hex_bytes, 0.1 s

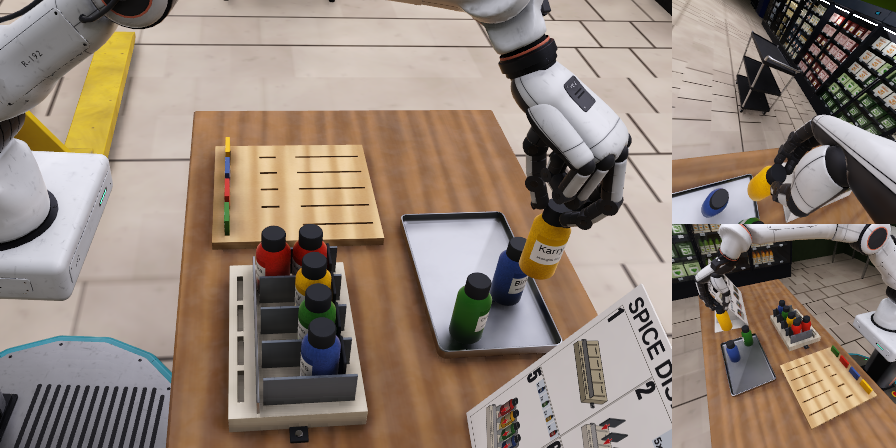R 322 549 701, 1 100 1, 81 0 -58, 24, tips 20 44 176, 34 91 178, 8 86 176, -15 61 79, -31 60 72. Base. Camera 1644, 4 65 76, 100 -6 0

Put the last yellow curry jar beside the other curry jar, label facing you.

7777677E57F88038D7EED800800800800800800800800800800800800800800800800800800
